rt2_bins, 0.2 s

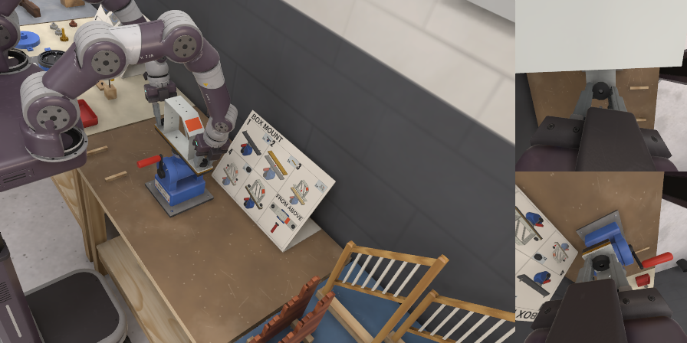R 462 -216 246, 0 31 -95, -97 23 7, 31. L 461 20 247, 0 -31 -95, -97 22 -8, 31. Base. Camera -134 -985 1113, 55 50 -67, 77 -62 18

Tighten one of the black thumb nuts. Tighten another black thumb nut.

0 128 129 128 128 128 129 130 128 128 128 128 129 127 129 128 128 128
